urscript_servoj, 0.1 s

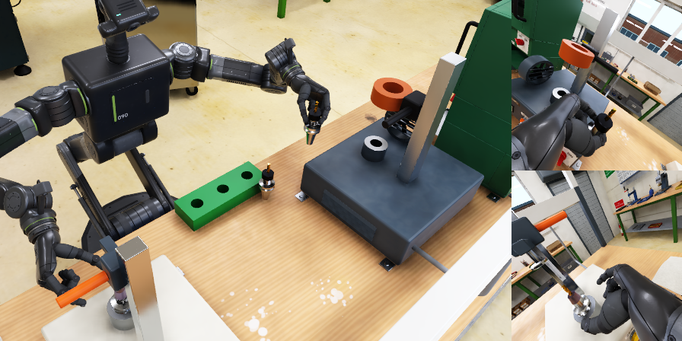R joints 106 73 -86 95 -128 41 -63, 667 -416 169, 74 52 -44, 57 -82 0, 47, tips 15 4 125, 15 89 125, 6 43 74, -10 40 66, -22 39 59. L joints 80 50 -33 106 48 -74 105, 631 253 249, 62 -66 -43, -73 -69 2, 13, tips 15 -28 124, 15 -67 125, 7 -45 63, -10 -43 55, -22 -42 50. Torso joints 180. Camera 1233 -538 962, -52 51 -68, 66 75 6
servoj([1.8581, 1.2663, -1.4970, 1.6543, -2.2369, 0.7189, -1.0915]) # right
rq_move(129) # right
set_thumb([0.015, 0.004, 0.125]) # right
set_index([0.015, 0.089, 0.125]) # right
set_middle([0.006, 0.043, 0.074]) # right
set_ring([-0.010, 0.040, 0.066]) # right
set_little([-0.022, 0.039, 0.059]) # right
servoj([1.4032, 0.8790, -0.5770, 1.8547, 0.8374, -1.3002, 1.8352]) # left
rq_move(222) # left
set_thumb([0.015, -0.028, 0.124]) # left
set_index([0.015, -0.067, 0.125]) # left
set_middle([0.007, -0.045, 0.063]) # left
set_ring([-0.010, -0.043, 0.055]) # left
set_little([-0.022, -0.042, 0.050]) # left
set_torso([0.180])

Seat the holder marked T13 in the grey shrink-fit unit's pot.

rq_move(130) # right
set_thumb([0.014, 0.005, 0.124]) # right
set_index([0.015, 0.090, 0.125]) # right
set_middle([0.006, 0.043, 0.075]) # right
set_little([-0.021, 0.039, 0.059]) # right
servoj([1.3867, 0.9246, -0.5611, 1.8204, 0.7482, -1.3332, 1.8857]) # left
rq_move(255) # left
set_thumb([0.021, -0.069, 0.104]) # left
set_index([0.023, -0.027, 0.105]) # left
set_ring([-0.010, -0.044, 0.055]) # left
